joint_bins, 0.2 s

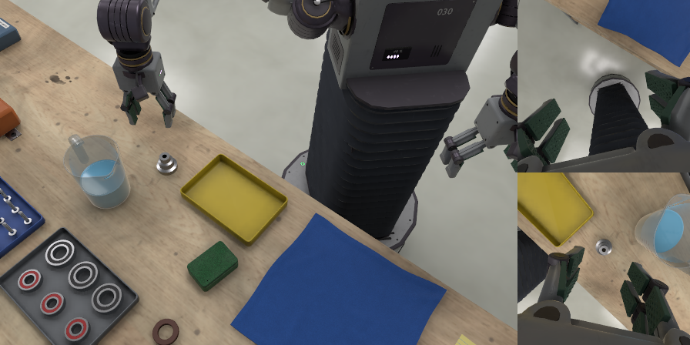R joints 53 133 -51 113 116 -89 1, 268 -643 204, 0 0 -100, -21 -98 0, 66. L joints 101 17 -75 89 -79 109 -105, 507 -26 256, 0 0 -100, 0 -100 0, 112. Torso joints 305. Camera 931 -480 879, -58 6 -81, 10 99 0

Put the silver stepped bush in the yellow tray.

129 128 119 131 124 136 128 149 128 128 128 128 128 128 128 255 128
